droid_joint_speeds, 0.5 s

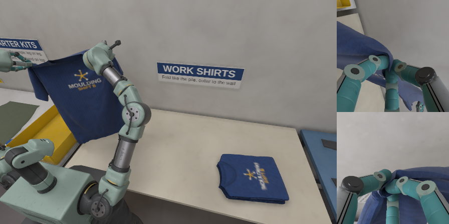R joints 138 17 -87 69 -117 69 26, 620 -5 707, 90 37 -24, -23 -6 -97, 8, tips 0 -11 148, -7 1 137, -16 9 148. L joints 155 46 -81 84 -134 129 14, 423 310 707, 86 -1 -51, 47 37 80, 0, tips 0 3 147, 11 -6 149, -5 -5 148. Torso joints 322. Base. Camera -148 -550 1045, 72 22 -66, 25 -97 -4

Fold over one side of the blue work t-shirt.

[-0.19, -0.21, 0.02, -0.08, -0.22, -0.32, 0.16, 1.00, 0.000, 0.000, 0.000, 0.000, 0.000, 0.000, 0.000, 0.000, 0.000, 0.08, 0.11, 0.02, 0.10, 0.09, 0.28, 0.27, 0.71, 0.000, 0.000, 0.000, 0.000, 0.000, 0.000, 0.000, 0.000, 0.000, 0.000, 0.000, 0.000, 0.000]
